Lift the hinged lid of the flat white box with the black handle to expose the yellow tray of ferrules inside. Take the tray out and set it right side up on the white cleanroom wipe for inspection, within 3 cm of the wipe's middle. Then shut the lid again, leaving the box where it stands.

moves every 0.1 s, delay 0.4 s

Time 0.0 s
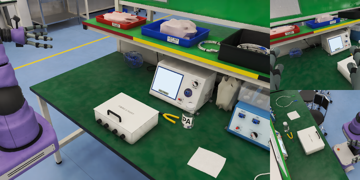C533 R396591506588518544543511410126t518426647i518574647m482574647r482426647e374522430

hold
R501500500
R504502499500502502500
R510505496501504504500
R516509494502507506500
R522512491503510508500
R526515489504513511500
R530518485505517513500
R533521481507520515500e514499503
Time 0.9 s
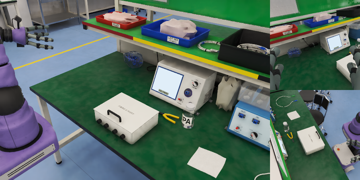C533 R398593505589520541540513409126t518426647i518574647m482574647r482426647e375521430

R533524477509523516500e517498502
R533525473511526517500e516498500
R531526471513529517500e516498498
R529526470515532517500e517498497
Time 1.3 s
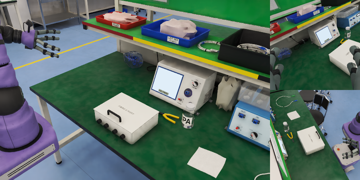C533 R410600499591532525517523404126t518426647i518574647m482574647r482426647e378521431

R525526469518535517500e518498496
R521526470520537516500e518498494
R518524472520540514500e517498493
R515522475521543513500e516499492
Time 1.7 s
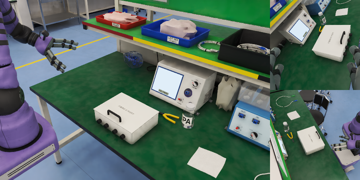C533 R424612487584554496472538412126t518426647i518574647m482574647r482426647e385521431

R513520479523544511500e516498490
R513517483523546509500e515498489
R514513488523547508500e513498489
R517510492522547506500e512498488
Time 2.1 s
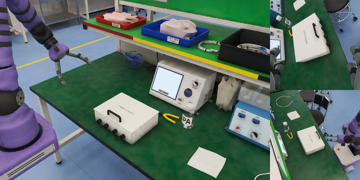C533 R434624473559576474422545457126t518426647i518574647m482574647r482426647e393520429

R520506493521547504500e510498487
R523504495521547503500e508499487
R526501495520546502500e507499487
R529498495518544501500e506499487
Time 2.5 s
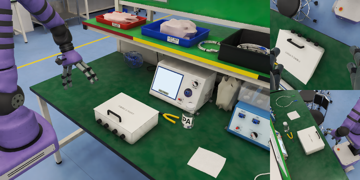C533 R439633466526593474413534535126t518426647i518574647m482574647r482426647e400519424

R531496493517542501500
R531495491516539500500
R530494489514535499500
R529493488512532499500
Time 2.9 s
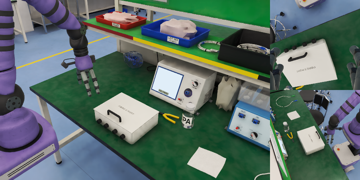C533 R449635464508599494461509592126t518426647i518574647m482574647r482426647e404518419

R527494487511529499500
R523494487509524499500
R519495488507519499500
R515496491505515499500
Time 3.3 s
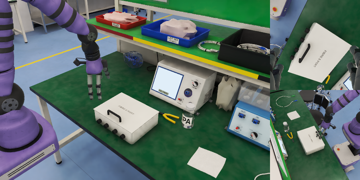C533 R463633461510599514521485596126t518426647i518574647m482574647r482426647e405518414

R510497493504511499500
R505498496502505499500
hold
hold
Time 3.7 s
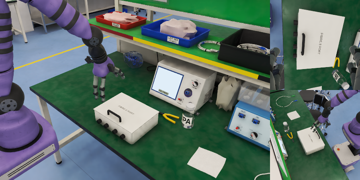C533 R474630456518596522555471578126t518426647i518574647m482574647r482426647e405518412

R500500500500500500500
hold
R500502500t500503500i500497500m500497500r500503500
R499511500501500499500t500509500i500491500m500491500r500509500
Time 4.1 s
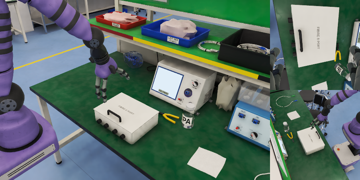C533 R477630454521595524563468571126t518426647i518574647m482574647r482426647e405518411

R499520500502500498500t500508502i500495502m500495502r500505502
R500527500503500497500t500513503i500480504m500480504r500520504
R500530500504500497500t500501499i500498499m500498499r500502499
R500528499503500497500i500501498m500501498r500499498
R500524499503500497500t500497498i500505497m500505497r500495497
R499521499503500497500t500506501i500490501m500491501r500509501
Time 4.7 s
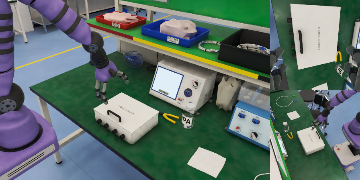C533 R476634454522594525563466570118t518434647i518567647m482567647r482433647e408518413

R500517499t500521502i500468501m500468501r500532501
R500511499t500500499i500502499m500502499r500498499
R499506500e523509467
R498507499e525512463
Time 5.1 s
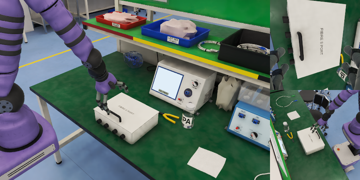C533 R477647454527592530561460568112t518436647i518563647m482563647r482437647e418521414

R500507499502500499500e523514467
Re515511477
R501500501501500499500
hold
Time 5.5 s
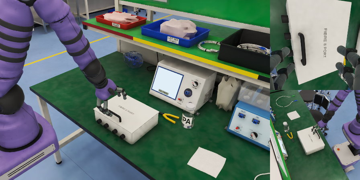C533 R476653454528591531560458568098t518441647i518555648m482556648r482445648e430525402

hold
R500501501
R504508505502500498500
R510513509504500496500
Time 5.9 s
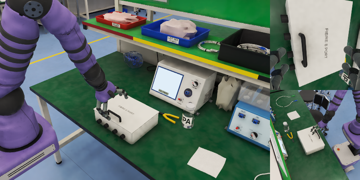C533 R477655454529590532560456567109t518438646i518563647m482563647r482437647e437529392

R512511511506501496500
R510505512505500496500
R508500510503500496500
R506498507
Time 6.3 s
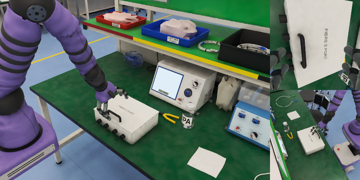C533 R477656455530589533559455567109t518438646i518563646m482563646r482437646e441533389

R504495504500500500500
R503490503499500502500
R504485504496500503500t500501501
R506480506495500504500e462464547
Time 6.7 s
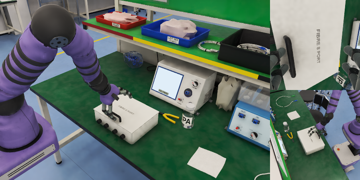C533 R482659460536585539557447563109t518438646i518563646m482563646r482437646e452543381

R508478508r500502501e472477529
R508482508498500501500t500502501e492494503
R506487506497500503500
R505488507498500503500
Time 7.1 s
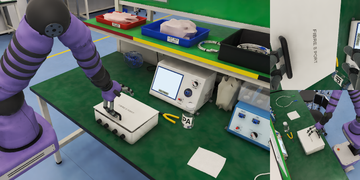C533 R484655461533587537558450564111t518436646i518563646m482563646r482436646e446536390

R505487507498500503500t500502500r500502500
R505488506497500503500t500502500
R509484509496500503500t500502500
R518475519494500505500
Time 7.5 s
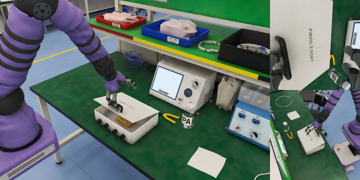C533 R487648464530590532560456567111t518436647i518563646m482563646r482436647e440531394

R526469528492500508500
R531472534491500509500
R533477537490500508500r500499500
R534484538490500508500
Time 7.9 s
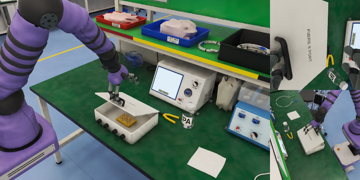C533 R489641467526592528562462569109t518438647i518563646m482563646r482438647e444534389

R533490536492500508500
R531496533493500506500t500500499
R527500528493501504500t500499500
R521503522494501503500
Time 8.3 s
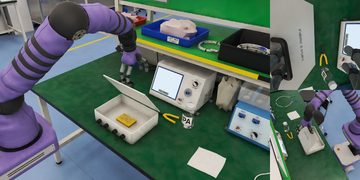C533 R502629481514598515566480573109t518438647i518563646m482563646r482438647e459546400

R514499514497500502500
R506489505499500501500
R500477499501500498500
R498466497506500493500
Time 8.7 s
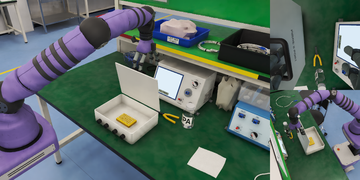C533 R515627496502600503567496574109t518438646i518563646m482563646r482437647e468562424

R497466496509501492500
R498481497506500495500
hold
R500500501500500500500
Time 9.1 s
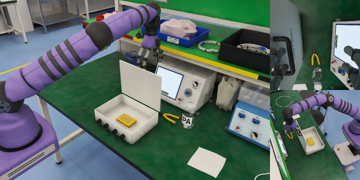C533 R518623500500600501567499575110t518437647i518563646m482563646r482437647e468566432

hold
R498499497501502500500t500498500i500503500m500503500r500498500e497494497
R492500491503506500500e495487482
R484499482505510500500t500498500m500502500r500498500e496484466
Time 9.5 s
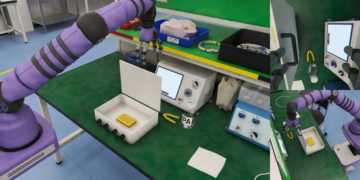C533 R517614499508599509566488574110t518437647i518563646m482563646r482437647e466558424

R479499475506513501500e492481456
R476499473507515501500e485477455
R473499472508516501500e478474457
R473500471508517501500
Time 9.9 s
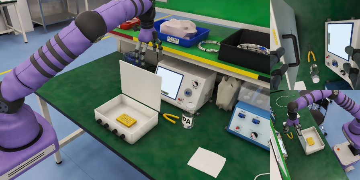C533 R516614497509599511570486571114t518435647i518565646m482565646r482435647e464555421

R475503473508517501500
R477506476507516502500
R479509477507516502500
R482513480507517502500
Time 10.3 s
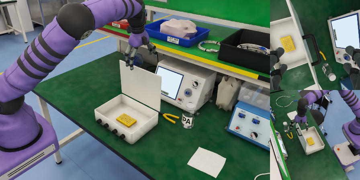C533 R505614486512597519584480551115t518434647i518566646m482566646r482434647e458545401

R484517482506517503500
R487520485506517503500e480488498
R489524488506517503500
R490528490505517503500
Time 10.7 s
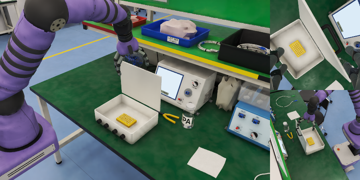C533 R495616475516595527594477525115t518434647i518566646m482566646r482434647e445535388

R494532493505517503500
R496534495504517504500
R497537497504517504500
R498539498504517504500
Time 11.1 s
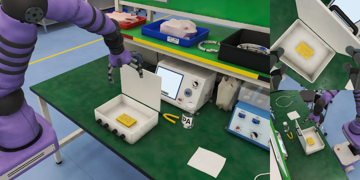C533 R489625468520593531598480497115t518434647i518566646m482566646r482434647e436529386

R498540499504517504500
R499539499504517504500
R499537499504516503500
R498534498503515503500
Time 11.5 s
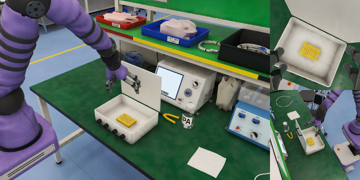C533 R487641465523592531594486469115t518434647i518566646m482566646r482434647e437529394

R499529499503514503500
R500523498502511502500
R500513498501506501500
R500504499500502500500
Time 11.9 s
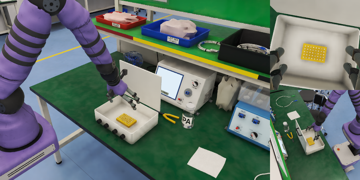C533 R487659465525591531584495446115t518434647i518566646m482566646r482434647e441531412

R500500499
hold
R501501500
R504511504
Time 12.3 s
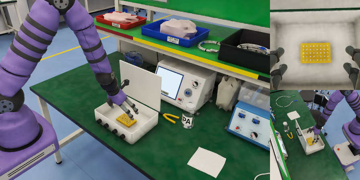C533 R486669465527591531574500433115t518434647i518566646m482566646r482434647e442535428

R507521508
R508526510
R507525509
R506520507
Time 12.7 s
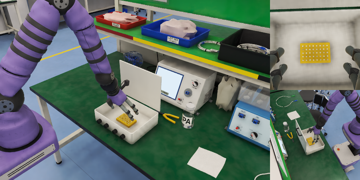C533 R487669465527591530574500433115t518434647i518566646m482566646r482434647e442536429

R504514504
R502507502
Re503502499
hold
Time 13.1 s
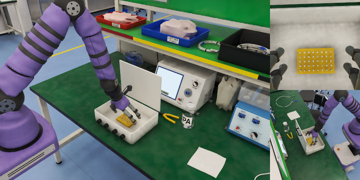C533 R490680469527591530574500433115t518434647i518566646m482566646r482434647e448544438

hold
Rm500495501r500505501
Rm500489502r500511502
Rm500489502r500511502
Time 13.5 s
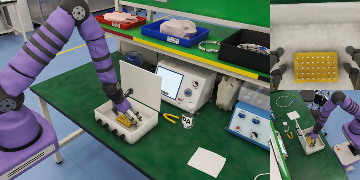C533 R491684470527591530574500433115t518434647i518566646m482566646r482434647e450548441

Rm500489502r500511502
Rm500489501r500511501
Rm500489501r500510501
Rm500489500r500511500
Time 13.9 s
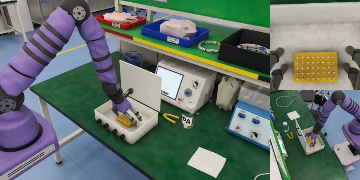C533 R491684470527591530574500433115t518434647i518566646m482561647r482439647e450548441

Rm500489500
hold
hold
R500488500r500511501
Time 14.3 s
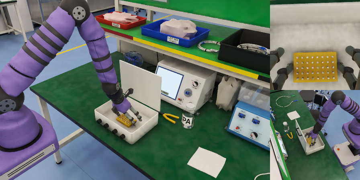C533 R491684470527591530574500433115t518435647i518566646m482551649r482449649e450548441

R501475499500502500500
R501462498500504500500
R504455497500504500500
R517459488500506500500
R530468478500507500500
R538481472500507500500
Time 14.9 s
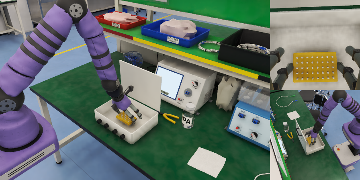C533 R491679470528591530573500432115t518435647i518566646m482551649r482449649e448543437

R542491469500507500500e518510459
R543498469501507501500e519514466
R543500468501507500500e518516469
R543500468500507500500e517517472
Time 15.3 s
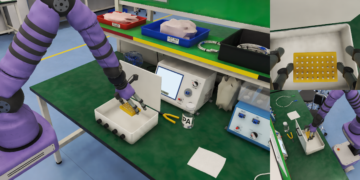C533 R498661464531591527567500426115t518435647i518566646m482551649r482449649e445534417

R543499468500507500500
R543499468500506499500
R543500468500506499500
R543500468500507500500
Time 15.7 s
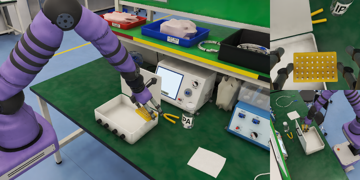C533 R518659450533591524558500419115t518435647i518566646m482551649r482449649e453540401

R543501468500507500500
R543504469500507499500e516525489
R542509469500506499500e517528493
R540515470500505500500
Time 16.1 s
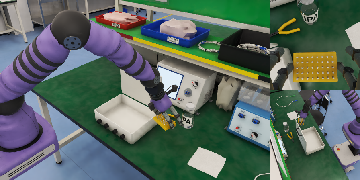C533 R537659436535591520550500413115t518435647i518566646m482551649r482449649e460549389

R538521471500505500500
R536528474500504499500
R532532477499503499500
R526528481499502499500
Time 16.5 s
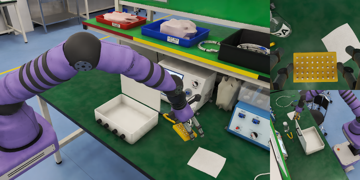C533 R557661422537591517541500409115t518435647i518566646m482551649r482449649e468561383

R519521487500502499500
R510511493
R503503498
hold
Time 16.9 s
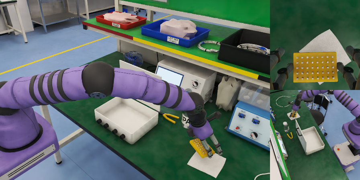C533 R573673410537592514535501406115t518435647i518566646m482551649r482449649e477581381

hold
hold
hold
R500508500
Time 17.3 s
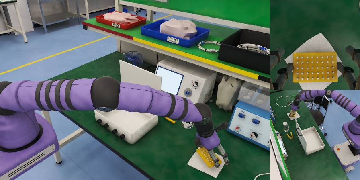C533 R578679406538591514534500406115t518435647i518566646m482551649r482449649e479590381

R500516500
R500515500
R500509500
R500504500
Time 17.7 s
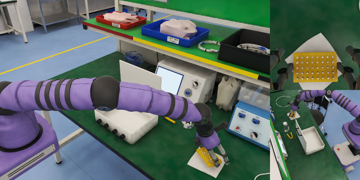C533 R578679406538591514533500406115t518435647i518566646m482551649r482449649e479590381

hold
hold
hold
hold
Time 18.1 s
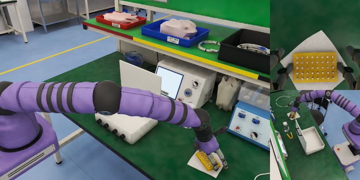C533 R578685406538591514533500406115t518435647i518566646m482551649r482449649e480594381

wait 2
Rm500507500r500493500
Rm500509499r500491499
Rm500511498r500489498
Rm500507499r500489498
Rm500504500r500493499
Rm500504500r500495499
Rm500503499r500499499
Rm500503499
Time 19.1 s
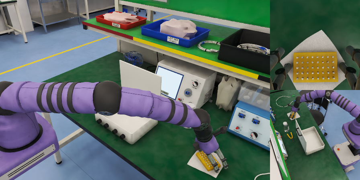C533 R578685406538591514533500406115t518435647i518566646m482558648r482441649e480594381

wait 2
R497486499500501500500t500502500i500498500m500499500r500501500
R494472499500502501500t500507501i500490502m500491502r500509502
R488461502501504502500t500502500i500498500m500499500r500501500
R482458507503507503500t500504501i500493501m500494501r500506501
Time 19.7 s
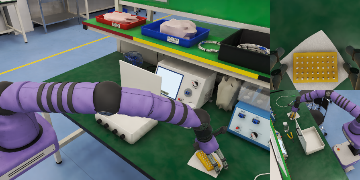C533 R578685406538591514533500406115t518434647i518566646m482565647r482435647e480594381

R474459514503509503500t500510501i500484501m500484501r500516501
R469463519504511504500t500501500i500497500m500498500r500502500
R467465521505512505500t500495499i500508499m500506499r500493499
R467465520505512505500m500511498r500489498e480463503
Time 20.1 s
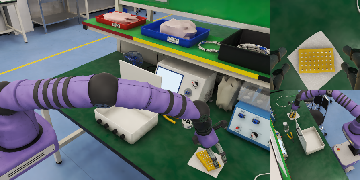C533 R575675406537592513530501405105t518439647i518560647m482561648r482439648e477585380

R467465521504512505500e479466501
R467466521504512505500e478467505
R467466521505512505500e477470504
R467465521505512504500e477474502
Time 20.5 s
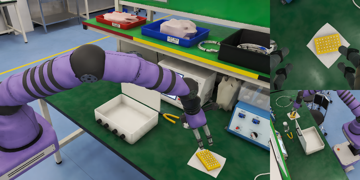C533 R562658414535593513514508401099t518441648i518556648m482557648r482443648e469564381

R468466521505512505500e477477501
R468466523505512505500e478479503
R469467525504512505500e480481504
R470469528504511505500e484484506
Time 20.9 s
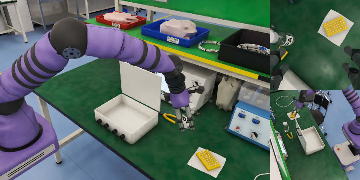C533 R547642423531594513494515401110t518437647i518563647m482563647r482437647e459549383

R473472533503511506500e489489509
R476475538503512506500e495493513
R481480544502511506500e501496520
R485485547502510505500e506500526
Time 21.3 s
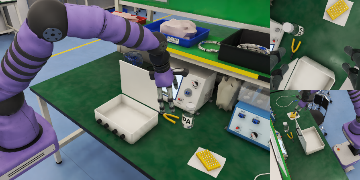C533 R532627433528595514474521406110t518437647i518563647m482563647r482437647e448539384

R490491550501509505500e511505530
R494494550500508506500
R497497552500507506500
R498500552500506505500
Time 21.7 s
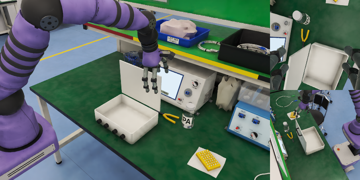C533 R521616450522597513456522413110t518437647i518563647m482563647r482437647e445535391

R499501552499506504500
R499501550499506504500
R499501542500505504500
R499500532500504503500
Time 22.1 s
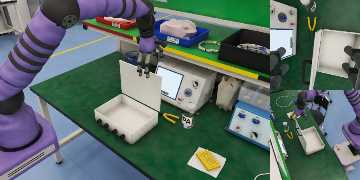C533 R518613473515598512443518420110t518437647i518563647m482563647r482437647e452539405

R500500517
R500500506
hold
hold
